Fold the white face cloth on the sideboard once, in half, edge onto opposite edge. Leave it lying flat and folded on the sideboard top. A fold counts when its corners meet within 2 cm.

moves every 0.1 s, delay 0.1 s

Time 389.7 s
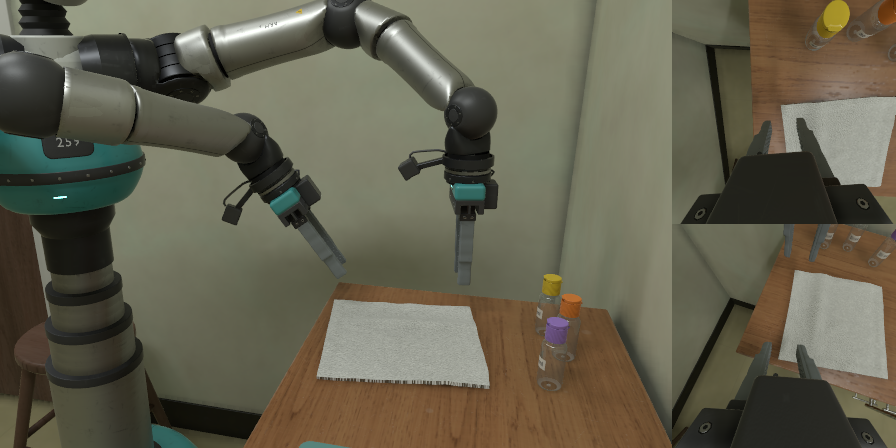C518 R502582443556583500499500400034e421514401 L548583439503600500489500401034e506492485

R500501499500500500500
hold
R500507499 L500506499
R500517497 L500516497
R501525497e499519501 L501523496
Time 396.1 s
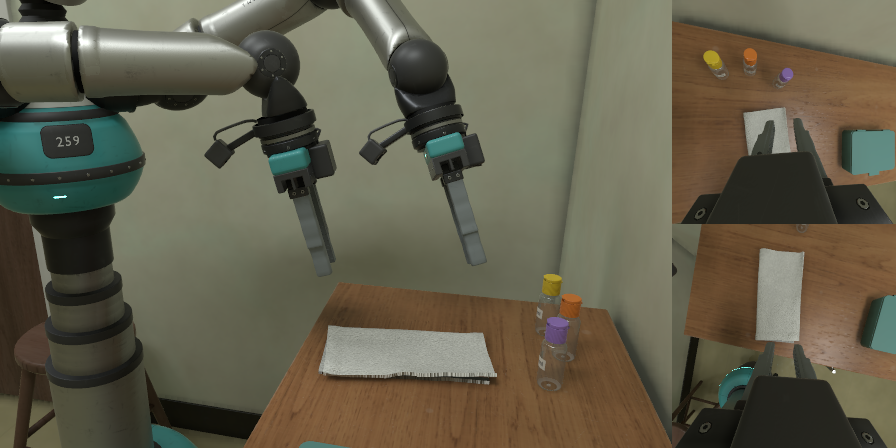C518 R497565404525597499489502401026e416506395 L542562402529589466488468406026e499478478

hold
hold
hold
hold
hold
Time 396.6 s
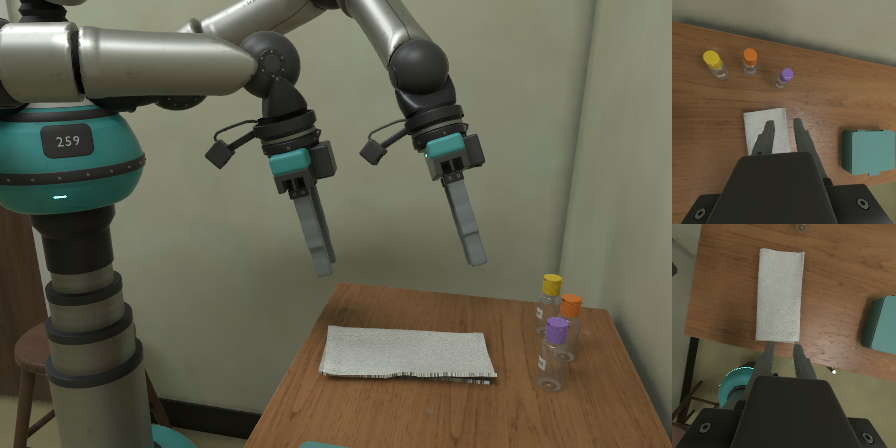C518 R497565404525597499489502401026e416506395 L542562402529589466488468406026e499478478

hold
hold
hold
hold
hold
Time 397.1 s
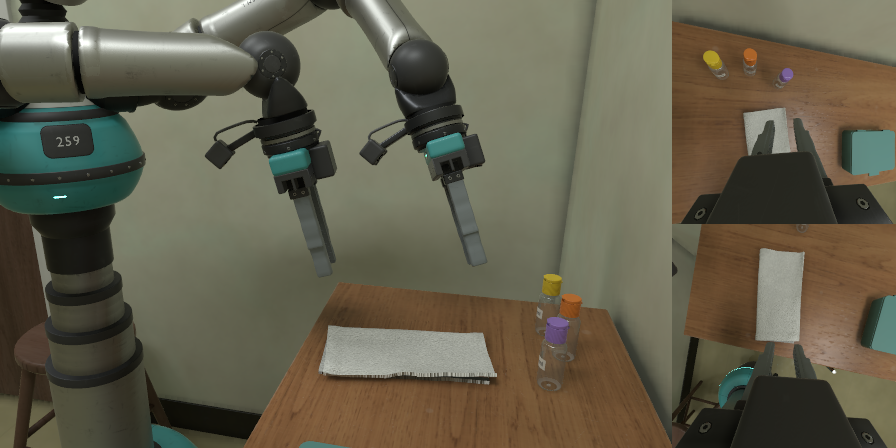C518 R497565404525597499489502401026e416506395 L542562402529589466488468406026e499478478

done
